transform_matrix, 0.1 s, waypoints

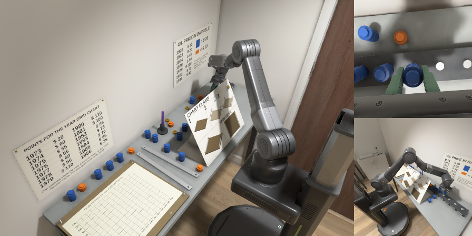R 602 -444 79, 26 0 -97, 0 -100 0, 33. Base. Camera -81 882 1011, 46 -63 -62, -80 -60 1
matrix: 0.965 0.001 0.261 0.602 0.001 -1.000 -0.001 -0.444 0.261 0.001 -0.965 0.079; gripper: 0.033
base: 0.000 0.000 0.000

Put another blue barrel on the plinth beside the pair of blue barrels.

matrix: 0.970 0.005 0.244 0.600 0.006 -1.000 0.000 -0.444 0.244 0.001 -0.970 0.045; gripper: 0.001
base: 0.000 0.000 0.001
